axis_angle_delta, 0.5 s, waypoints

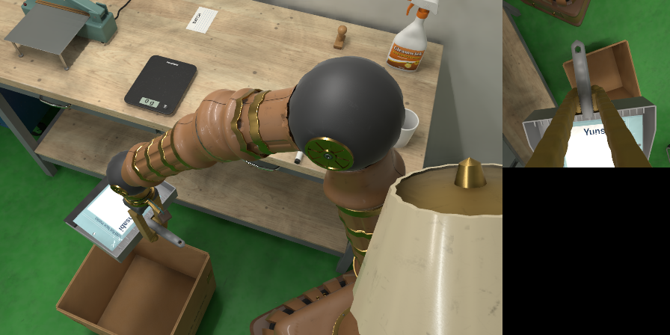R 513 418 881, 5 1 -100, -51 86 -2, 17. Camera -21 390 1979, 47 -23 -86, -43 -90 0

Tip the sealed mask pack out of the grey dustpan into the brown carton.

position: -2.5 4.0 -12.2; rotation: -0.02 0.15 0.99 7.1; gripper: 0.0
